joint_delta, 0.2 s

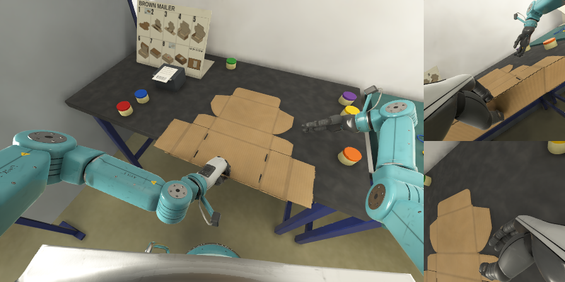R joints 45 23 15 54 54 -96 50, 565 -317 899, -3 97 -23, 51 -19 -84, 36, tips 15 21 124, 21 72 126, 4 72 125. L joints 65 28 -111 124 -15 -69 106, 369 -24 857, 22 -36 -91, -88 32 -35, 0, tips 15 -41 124, 20 -52 125, 4 -53 125. Torso joints 322. Base. Head 4 54. Camera 136 5 1368, 58 4 -81, 7 -100 0

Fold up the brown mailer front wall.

R500500500500500500500501t500500500i500501500m500500500 L496497500500493491500500t504469484i500518491m501511494
